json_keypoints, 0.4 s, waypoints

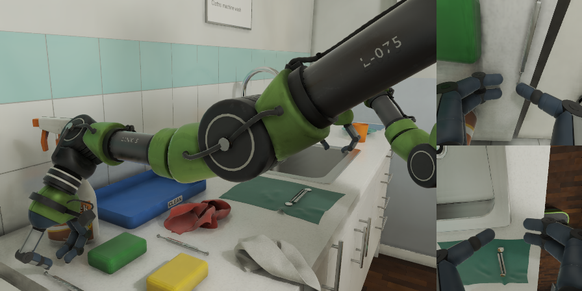R 457 -516 102, -1 0 -100, -100 -2 1, 39, tips 0 -29 130, 12 27 131, -12 27 131. L 742 284 17, 8 4 -100, -7 100 4, 18, tips 0 18 129, 12 -17 131, -12 -17 131. Base. Camera 184 599 381, 53 -81 -24, -84 -55 1
{"right": {"points": [457.5, -516.1, 222.3, 486.2, -515.7, 102.2, 427.4, -516.7, 102.5], "thumb": [0.0, -28.6, 129.7], "index": [11.5, 27.3, 131.1], "middle": [-11.5, 27.3, 131.2]}, "left": {"points": [731.8, 278.7, 136.5, 740.6, 302.7, 17.7, 743.0, 265.1, 16.3], "thumb": [0.0, 17.8, 129.2], "index": [11.5, -16.9, 130.6], "middle": [-11.5, -16.9, 130.6]}, "base": [0.0, 0.0, 0.000]}

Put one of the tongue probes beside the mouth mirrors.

{"right": {"points": [457.3, -516.1, 222.3, 486.0, -515.7, 102.2, 427.1, -516.8, 102.5], "thumb": [0.0, -28.7, 129.7], "index": [11.5, 27.4, 131.0], "middle": [-11.5, 27.4, 131.1]}, "left": {"points": [718.8, 286.2, 137.8, 723.3, 309.4, 18.6, 725.3, 271.8, 17.3], "thumb": [0.0, 16.9, 128.7], "index": [11.5, -15.9, 130.1], "middle": [-11.5, -15.9, 130.1]}, "base": [0.1, 0.0, 0.000]}
